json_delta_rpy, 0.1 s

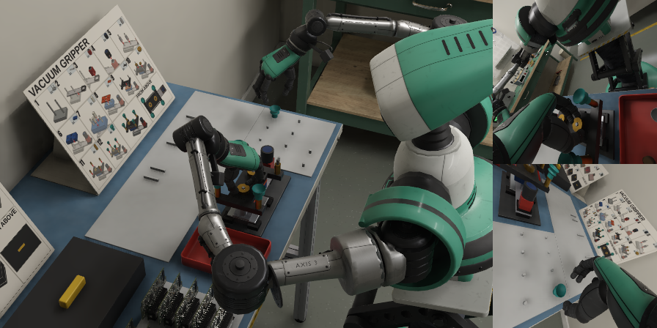R 506 -355 70, 7 -8 -99, 70 71 -1, 44, tips 15 18 124, 23 77 125, 6 76 125, -10 40 66, -21 39 59. L 441 45 106, 10 -15 -98, 77 64 -2, 19, tips 17 -31 124, 23 -67 125, 6 -64 124, -10 -41 58, -21 -41 53. Base. Camera 28 1088 1169, 27 -70 -66, -93 -36 0

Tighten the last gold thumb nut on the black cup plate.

{"left": {"grip": 0.04, "thumb": {"thumb_x": 0.7, "thumb_y": 1.1, "thumb_z": 0.3}, "middle": {"middle_x": -0.2, "middle_y": -1.8, "middle_z": 0.6}, "ring": {"ring_x": -0.9, "ring_y": -1.2, "ring_z": -1.3}}}
